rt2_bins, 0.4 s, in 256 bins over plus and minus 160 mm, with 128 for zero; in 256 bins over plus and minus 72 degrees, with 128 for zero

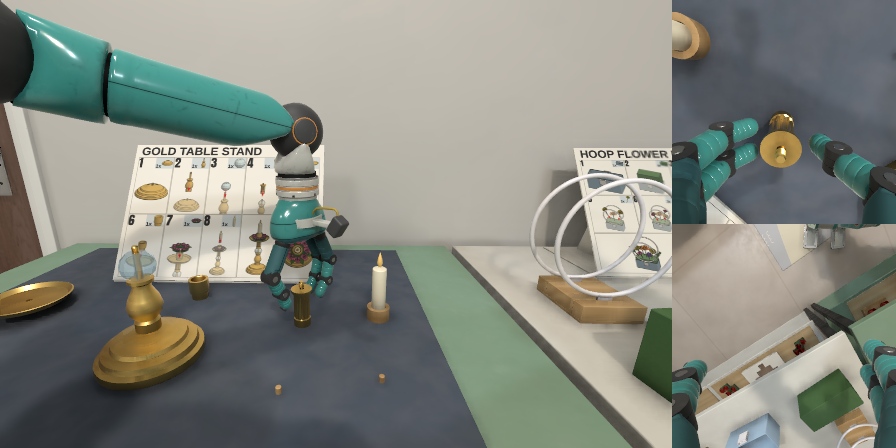R 424 -302 313, 0 0 -100, 0 100 0, 126, tips 0 -75 146, 12 74 147, -12 74 147. L 533 322 63, 0 0 -100, -99 16 0, 42, tips 0 30 145, 12 -30 146, -12 -29 146. Base. Camera 188 49 290, 82 50 -26, 52 -85 0

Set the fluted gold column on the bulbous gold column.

0 128 128 128 128 128 128 0 128 128 128 128 128 128 128 128 128 128 128 128 128 128 127 208 128 119 128 128 137 128 128 137 128 128 128 128
